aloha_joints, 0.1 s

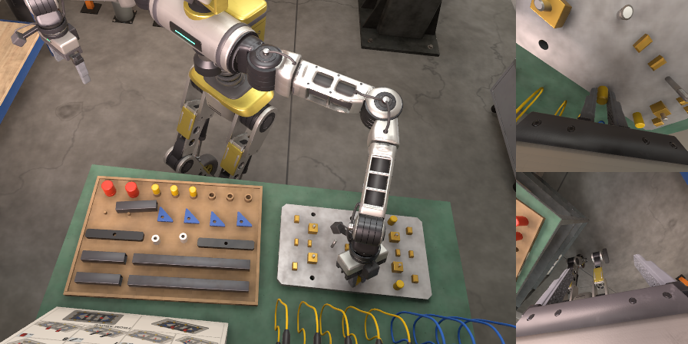R joints 83 53 -57 123 -78 115 -109, 343 -213 226, 0 0 -100, 0 -100 0, 110. L joints 86 111 -102 84 -97 63 -138, 219 704 43, 11 24 -97, -92 40 0, 19. Torso joints 406. Base. Camera 639 666 1032, -42 -31 -85, -66 75 6
[1.504, 1.938, -1.788, 1.462, -1.698, 1.093, -2.402, 0.17, 1.451, 0.932, -0.991, 2.147, -1.357, 2.012, -1.900, 1.00, 0.406, 0.000, 0.000, 0.000]

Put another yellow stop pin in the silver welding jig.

[1.501, 1.934, -1.798, 1.458, -1.696, 1.083, -2.399, 0.00, 1.451, 0.932, -0.992, 2.147, -1.357, 2.012, -1.899, 1.00, 0.406, 0.000, 0.000, 0.000]
